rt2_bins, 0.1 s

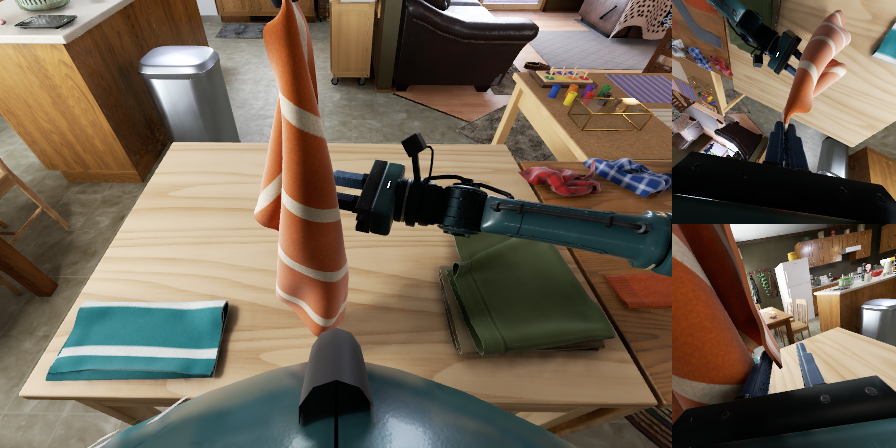R 484 26 1092, 32 95 -7, 95 -32 0, 34. L 441 46 1355, 46 -27 -85, -1 95 -30, 4. Base. Head 0 48. Camera 108 0 1421, 67 0 -74, 0 -100 0

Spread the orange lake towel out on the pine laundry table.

0 128 128 128 128 128 128 176 128 128 128 128 128 128 255 128 128 128 128 128
